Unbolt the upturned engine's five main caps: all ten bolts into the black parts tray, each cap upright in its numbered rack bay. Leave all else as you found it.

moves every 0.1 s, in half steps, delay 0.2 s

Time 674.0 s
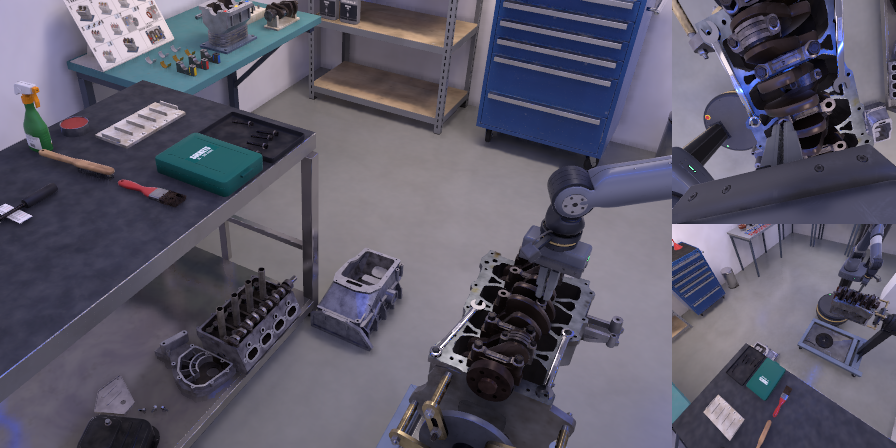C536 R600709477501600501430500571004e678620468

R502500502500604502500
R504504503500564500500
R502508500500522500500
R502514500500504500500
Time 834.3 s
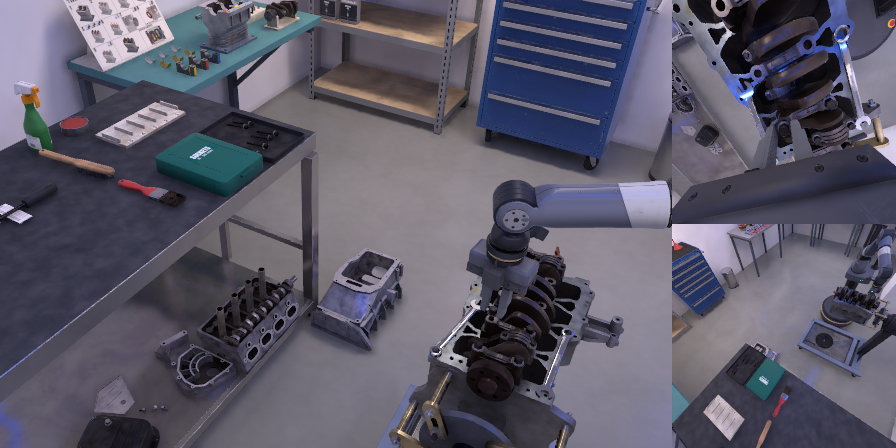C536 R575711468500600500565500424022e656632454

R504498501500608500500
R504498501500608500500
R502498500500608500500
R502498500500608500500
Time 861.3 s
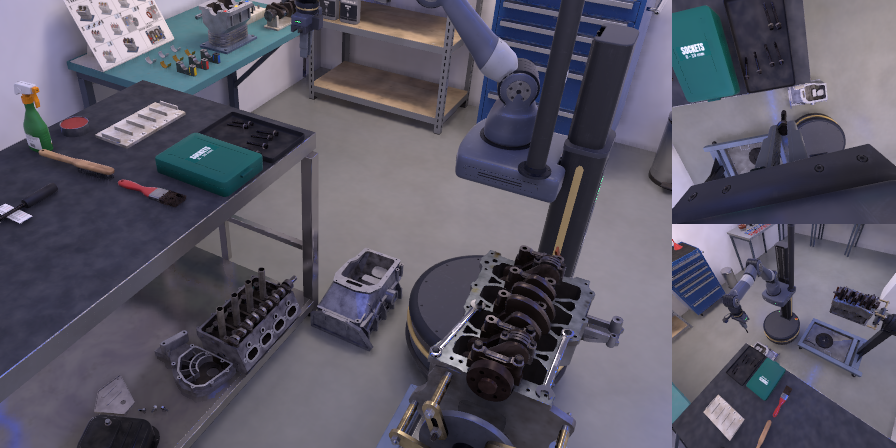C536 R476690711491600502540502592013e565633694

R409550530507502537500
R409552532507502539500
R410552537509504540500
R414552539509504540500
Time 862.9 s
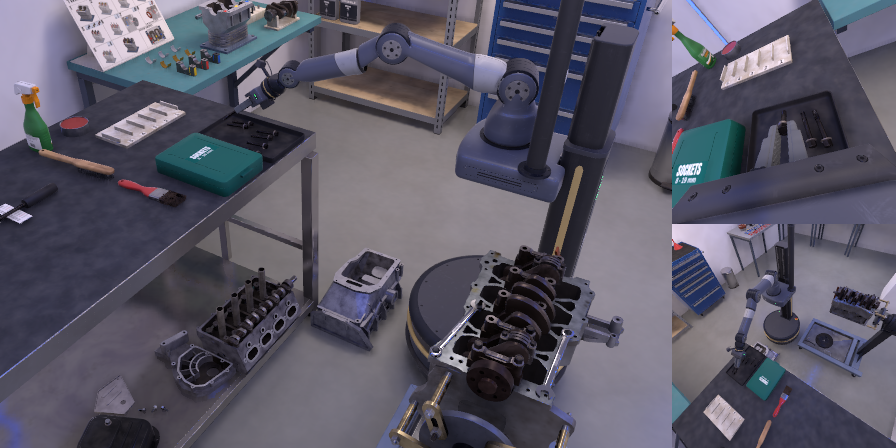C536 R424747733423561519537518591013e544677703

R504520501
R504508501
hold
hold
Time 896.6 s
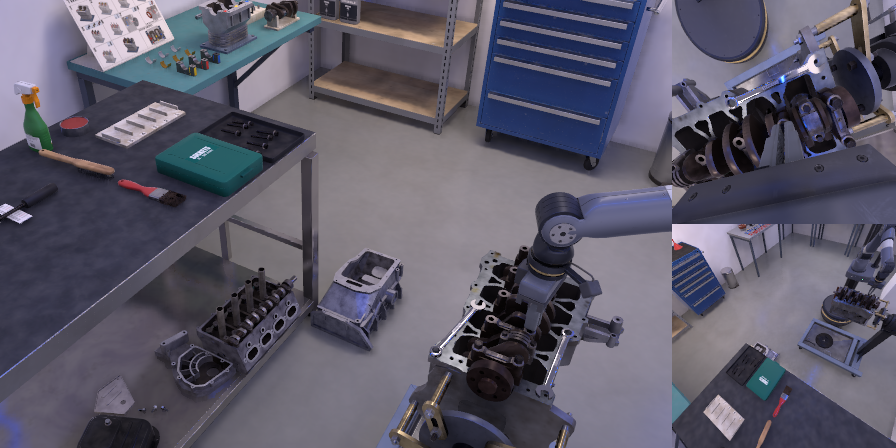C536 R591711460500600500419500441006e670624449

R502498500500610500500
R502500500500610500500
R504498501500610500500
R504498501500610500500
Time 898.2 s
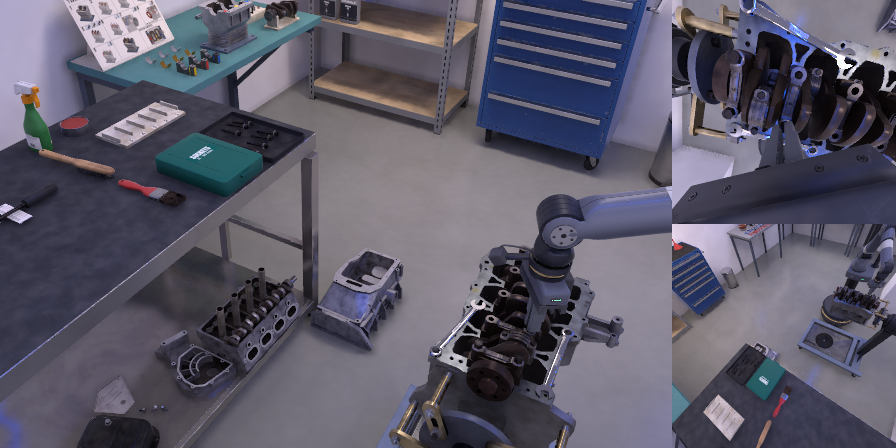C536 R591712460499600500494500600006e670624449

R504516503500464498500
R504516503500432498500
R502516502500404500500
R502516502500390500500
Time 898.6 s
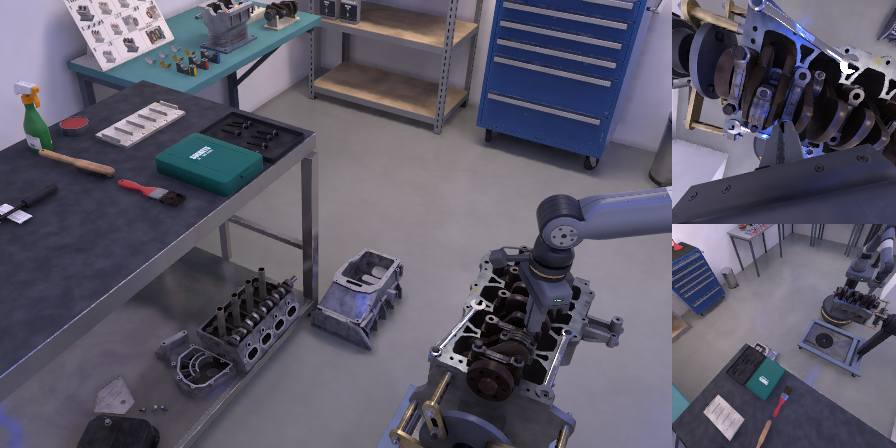C536 R591712460500600500468500595006e670624449

R502516502500388498500
R502516502500386498500
R500516502500388500500
R500514500500390500500
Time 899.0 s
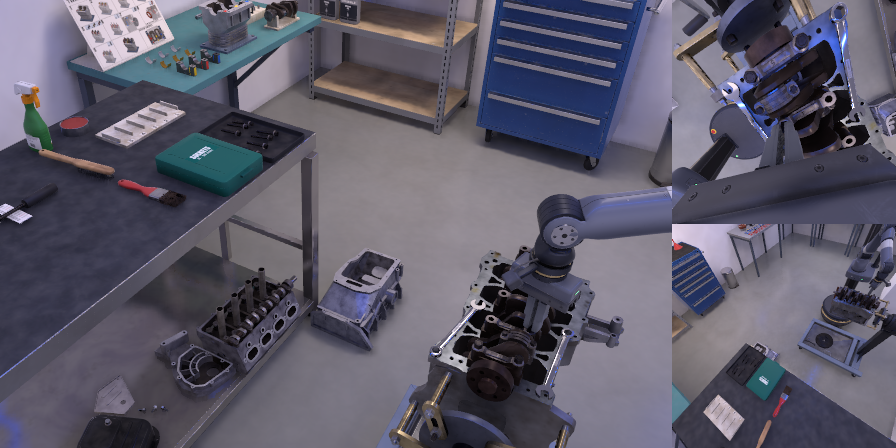C536 R591712460500600500414500551006e670624449

R500514500500388500500
R500514500500386500500
R500514498500388500500
R500514498500386500500
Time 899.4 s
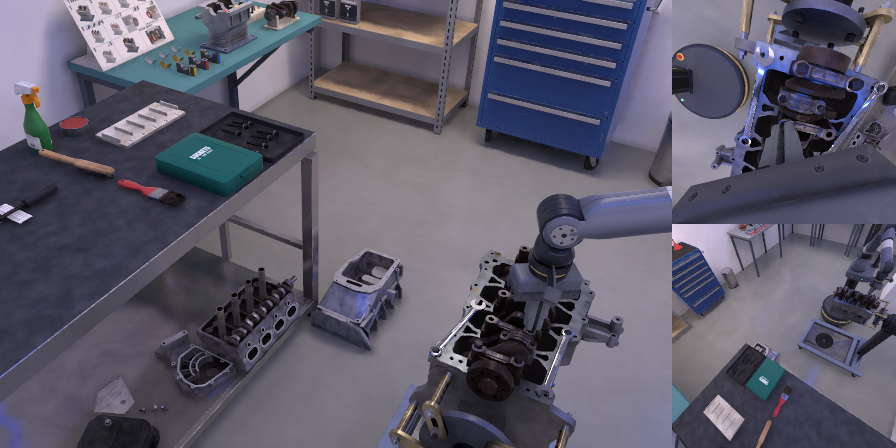C536 R591712460500600500404500473006e670624449

R500514498500388498500
R500516498500388498500
R500516498498386500500
R503516496498388500500
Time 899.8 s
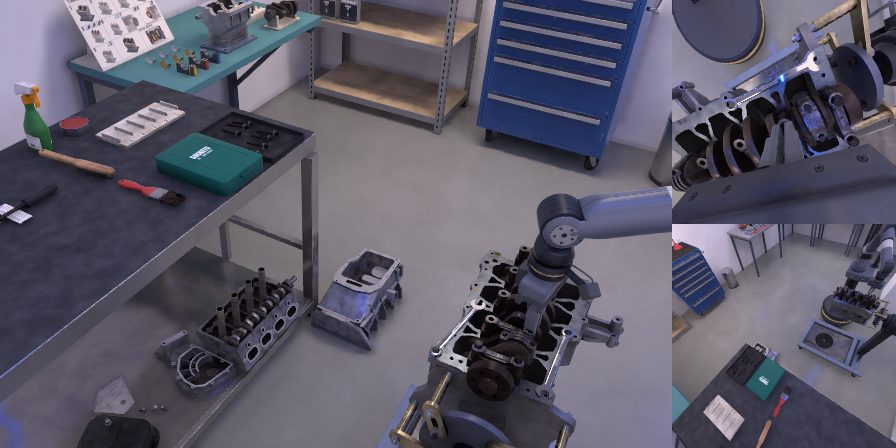C536 R591712460500600501465501406006e670624449

R503516496500388498500
R503516496500390498500
R503516496500388498500
R504516497500388498500
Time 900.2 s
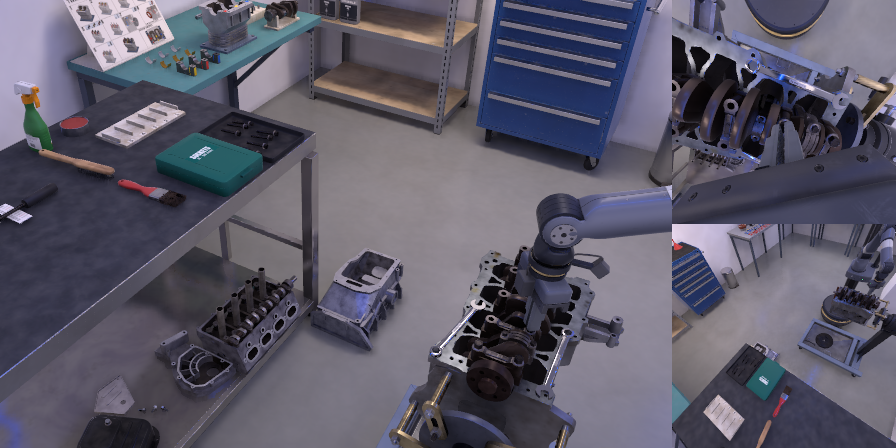C536 R591712460500600500544501410005e670624449

R504516497498390498500
R504516497498386498500
R504516497500388500500
R504516497500386500500
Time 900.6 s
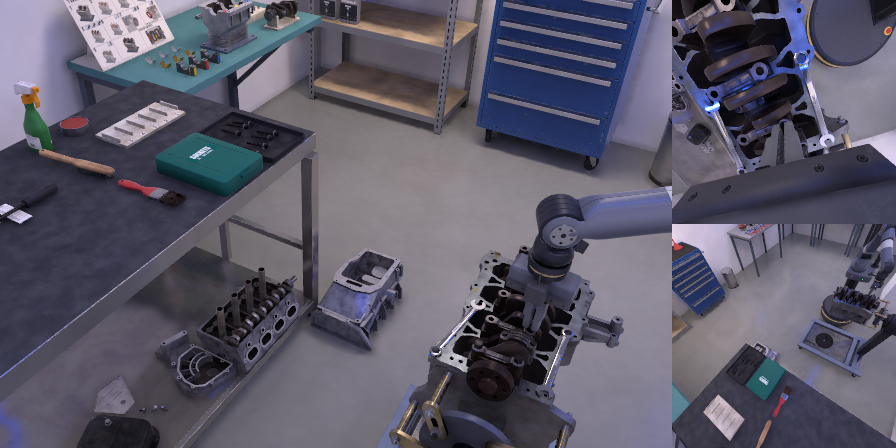C536 R591712460500600500596500471005e669624449

R504514499500388498500
R504516499500388498500
R504516499500388498500
R504514499498388498500
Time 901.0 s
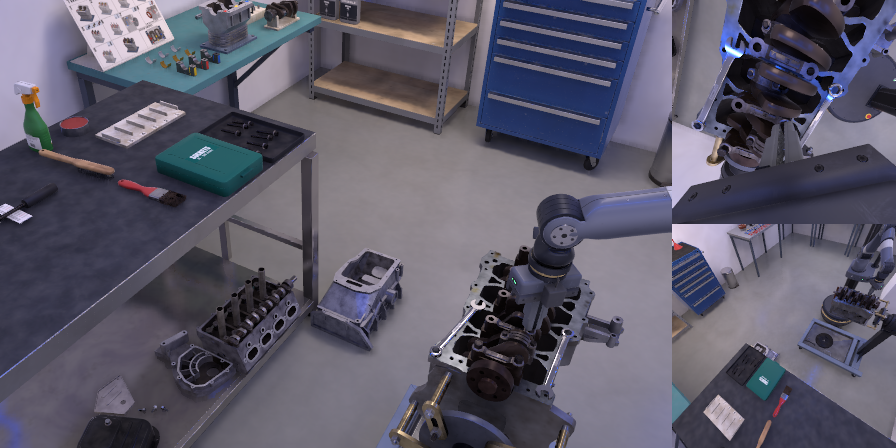C536 R591712460499600501591500541005e670624449

R504514501498396498500
R504514501500434500500
R504514501500474500500
hold
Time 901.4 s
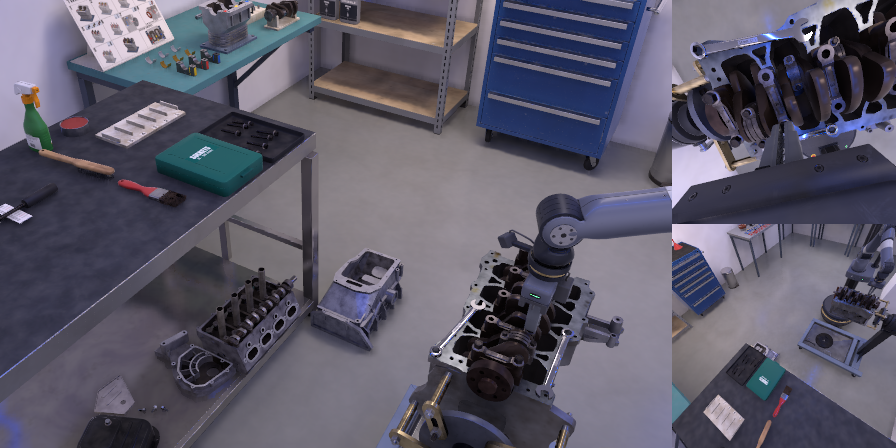C536 R591712460500600500538500592005e670624449

hold
R504502501
R504492501500502498500
R504490501500514498500
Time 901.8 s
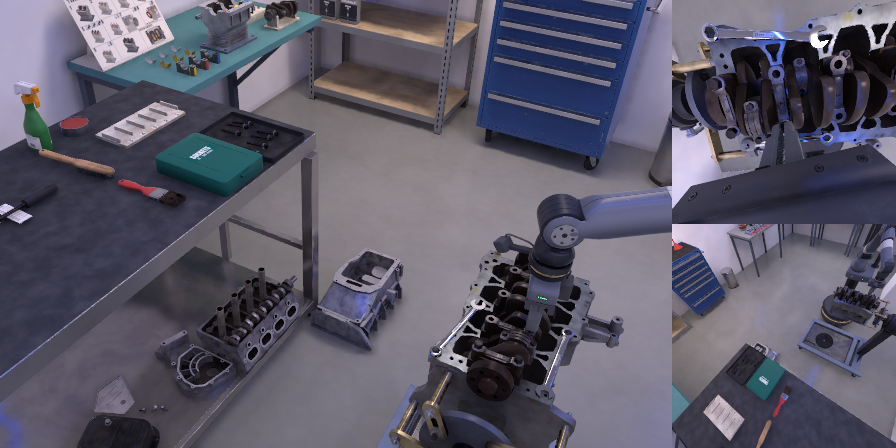C536 R591712460500600500534500594006e670624449

R502492500500534500500
R502498500500566500500
R502498500500594500500
R502498500500606500500
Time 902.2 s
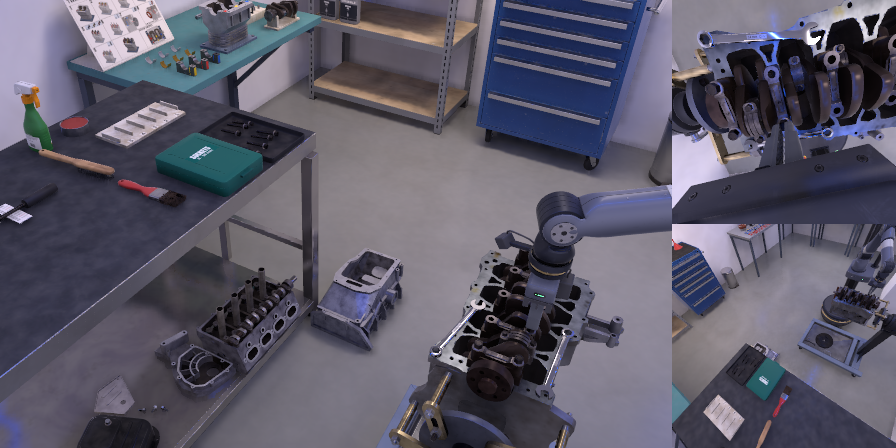C536 R591710460500600500550500586006e670624449

R502498500500608502500
R502500500500610502500
R504498501500610500500
R504498503500610500500
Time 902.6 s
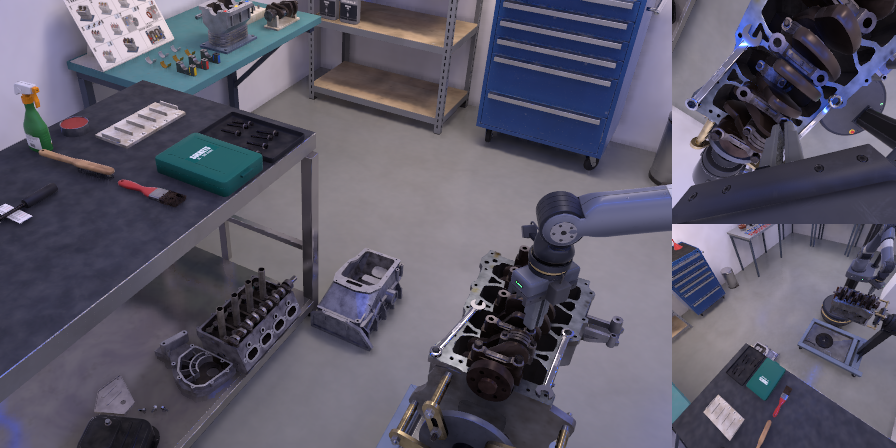C536 R591710460500600500597500525006e670624449

R502498502500610500500
R502500500500610500500
R502500500500608500500
R504500501500610500500
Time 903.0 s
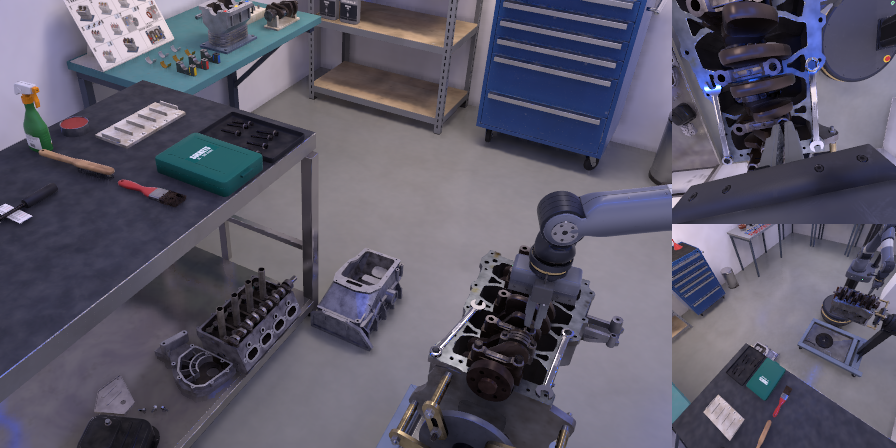C536 R591710460500600500584500446006e670624449

R504498501500608500500
R502498500500608500500
R502498500500610500500
R502500502500610500500
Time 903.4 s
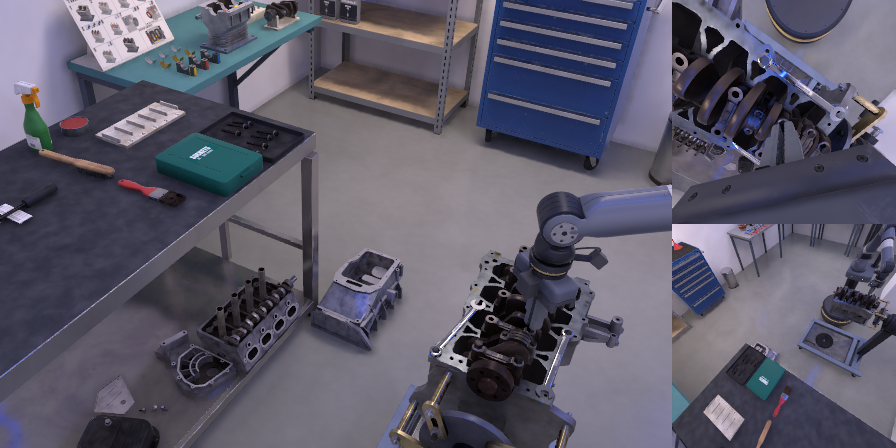C536 R591710460500600500518500402006e670624449

R502500502500610502500
R502500500500608502500
R504498501500608500500
R502498500500610500500
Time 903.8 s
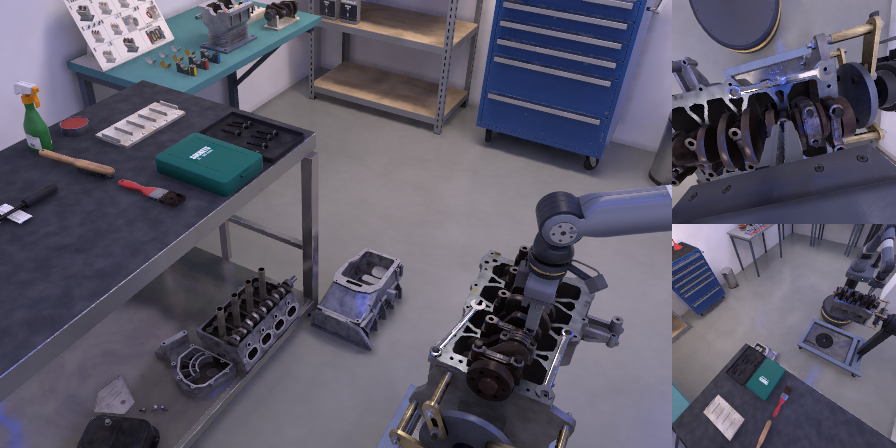C536 R591711460500600500432500426006e670624449

R502498500500610500500
R502498500500610502500
R502498500500610502500
R504498501500610500500
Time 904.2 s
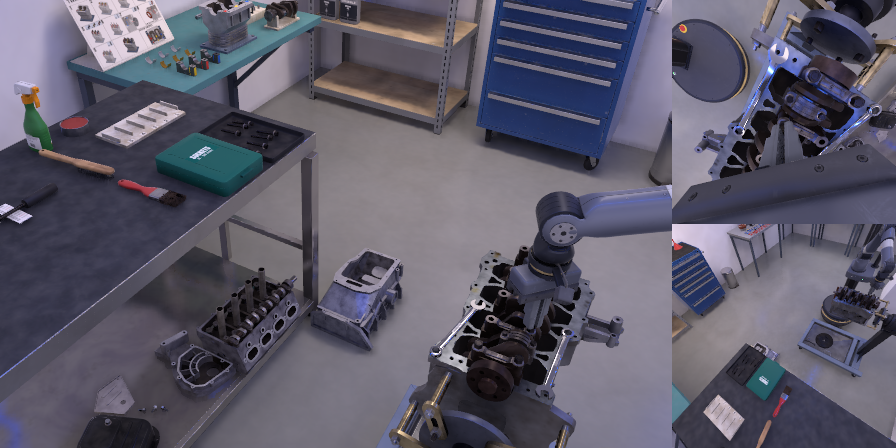C536 R591711460500600500401500489006e670624449

R504498501500608500500
R502498500500610500500
R502498500500608500500
R502500500500610500500
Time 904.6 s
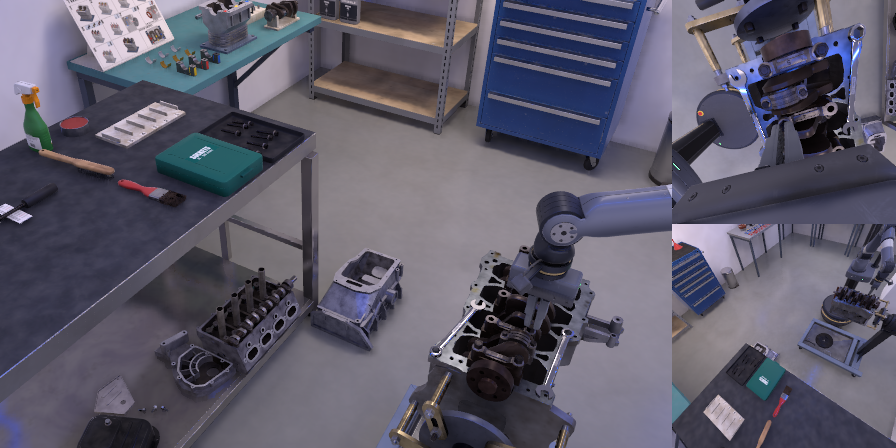C536 R591710460500600500431500572006e670624449

R504500501500602502500
R504504503500564502500
R502508502500524500500
R502512500
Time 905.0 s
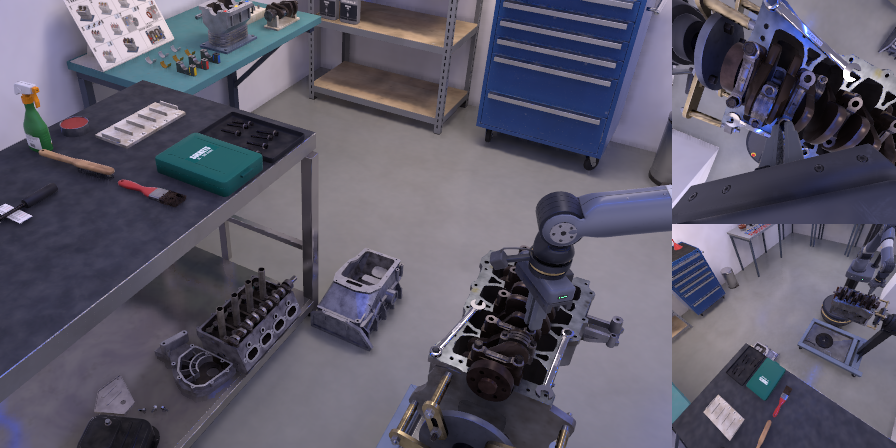C536 R591711460500600500492500600006e670624449

R502514500
hold
hold
R502514500500484500500
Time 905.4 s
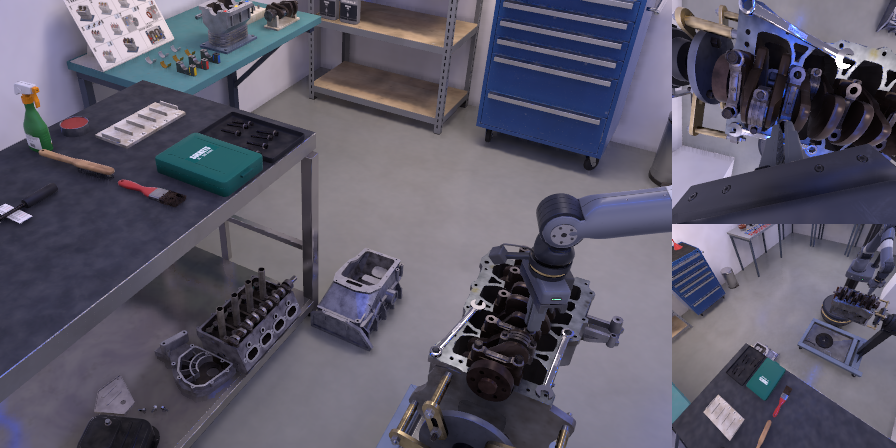C536 R591712460500600500494500600006e670624449

R502514500500464500500
R502514500500432498500
R502514500500404498500
R502514498500390498500
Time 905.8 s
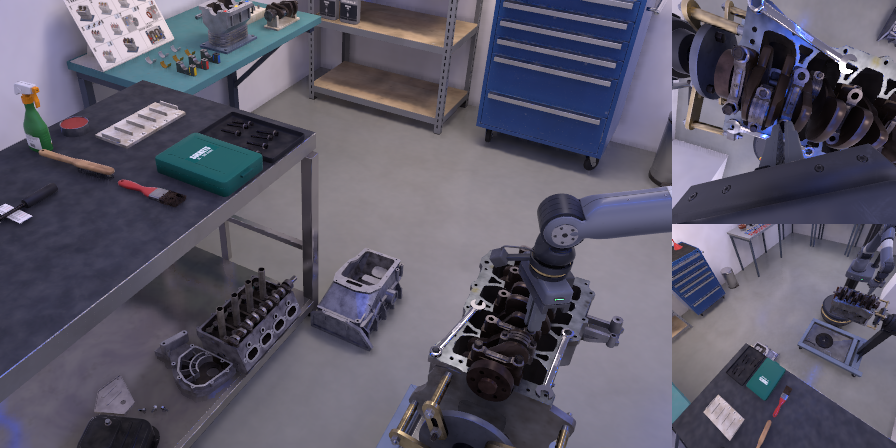C536 R591712460499600500476500597006e670624449

R502514498500388500500
R502514498498388500500
R500514498500388498500
R502514498500388498500
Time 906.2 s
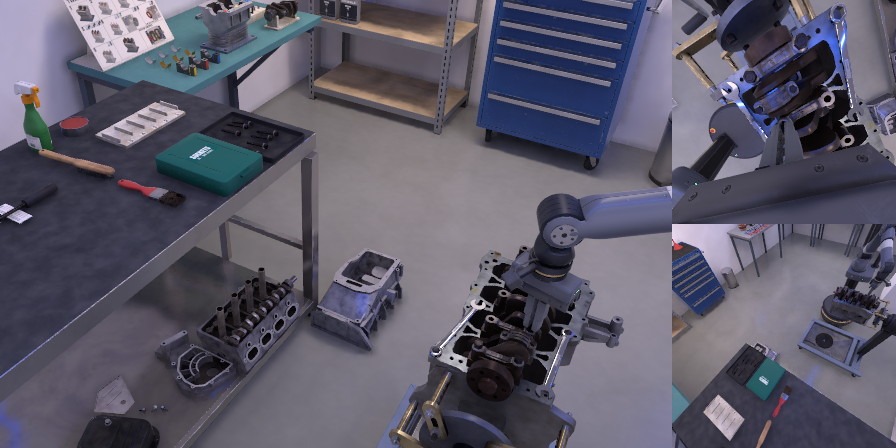C536 R591712460499600500414499551005e670624449

R502514498500388500500
R502514498498386500500
R502514498500386498500
R503514496500388498500
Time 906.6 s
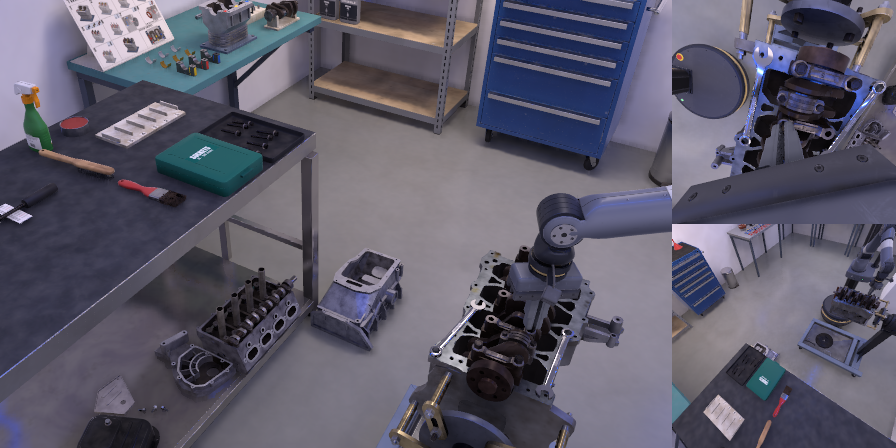C536 R591712460499600500404499472006e670624449

R503514496500388498500
R503514496498388498500
R503514496498388500500
R503514496500386500500
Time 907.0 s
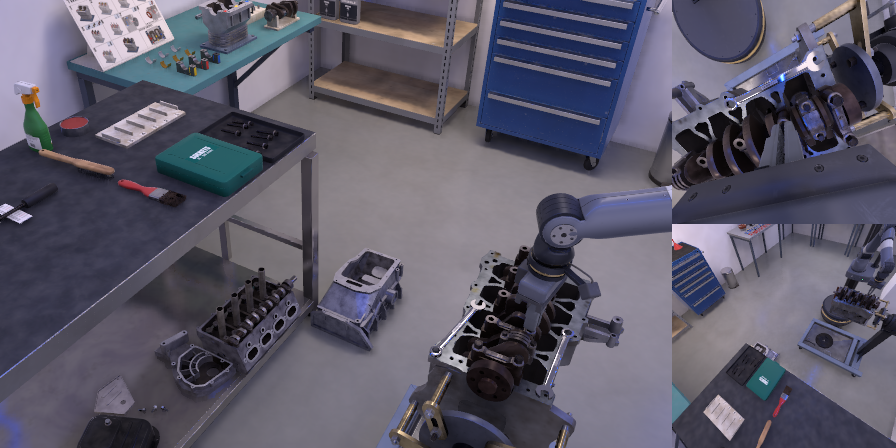C536 R591712460500600501455500411006e670624449

R502514498500388498500
R502516498500390498500
R504516499498388498500
R504516499500388498500
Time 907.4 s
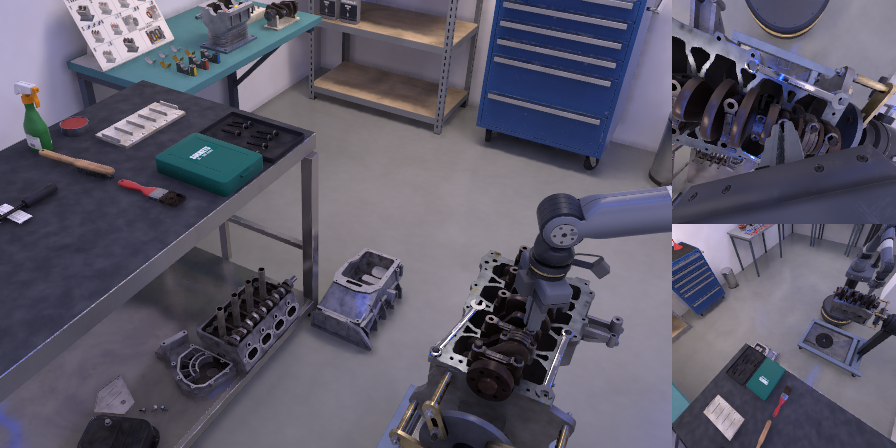C536 R591711460500600500544501410006e670624449

R504516499500390500500
R504516499500388500500
R504516499500388498500
R504514499500388498500
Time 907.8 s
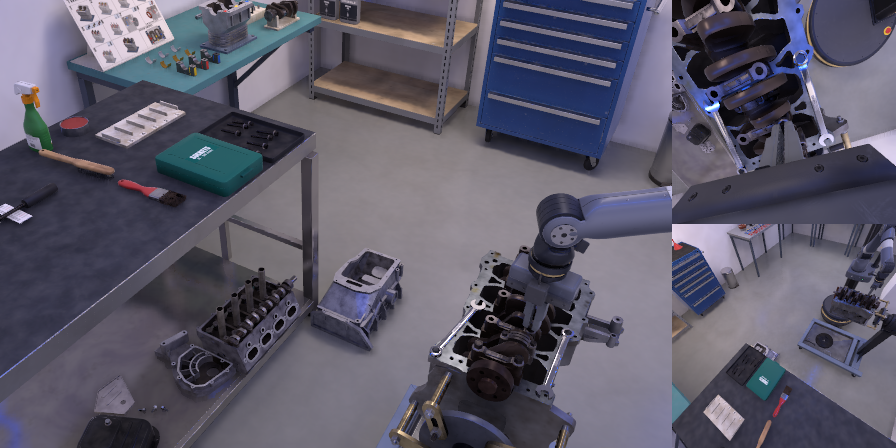C536 R591711460499600500592501461005e670624449

R502514498500388498500
R502514498500386498500
R504516499498388500500
R502516498498388500500
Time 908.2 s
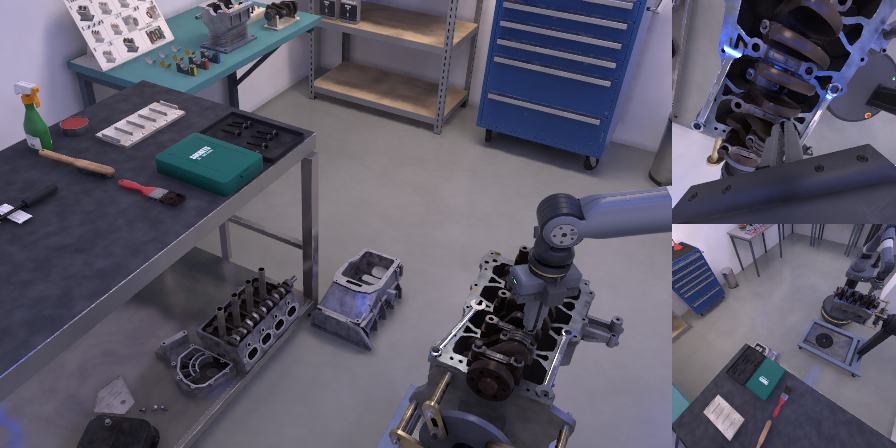C536 R591711460500600501591500541005e670624449

R502516498500396498500
R502516498500432498500
hold
R502516498498494500500
